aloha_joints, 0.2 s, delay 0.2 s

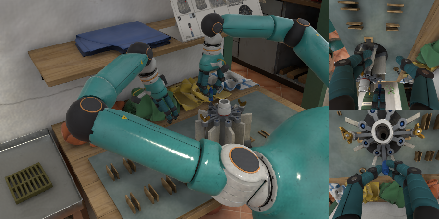R joints 132 45 -72 90 110 -100 -13, 479 -18 230, 0 0 -100, 0 100 0, 4, tips 0 -11 145, 12 12 146, -12 8 146. L joints 133 79 -88 105 -57 78 52, 490 161 207, 0 -30 -95, 100 -1 1, 53, tips 0 36 145, 12 -35 147, -12 -35 147. Torso joints 381. Base. Camera -257 574 753, 74 -41 -53, -51 -86 -6
[2.323, 1.381, -1.535, 1.827, -1.002, 1.361, 0.907, 0.42, 0.000, 0.036, 0.145, 0.012, -0.035, 0.147, -0.012, -0.035, 0.147, 2.300, 0.794, -1.248, 1.573, 1.914, -1.750, -0.232, 0.03, 0.000, -0.011, 0.145, 0.012, 0.012, 0.146, -0.012, 0.008, 0.146, 0.381, 0.000, 0.000, 0.000]

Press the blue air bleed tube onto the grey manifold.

[2.323, 1.381, -1.535, 1.827, -1.002, 1.361, 0.907, 0.42, 0.000, 0.035, 0.146, 0.012, -0.035, 0.147, -0.012, -0.034, 0.147, 2.292, 0.802, -1.249, 1.584, 1.910, -1.746, -0.233, 0.00, 0.000, -0.006, 0.143, 0.012, 0.007, 0.144, -0.012, 0.005, 0.145, 0.381, 0.000, 0.000, 0.000]
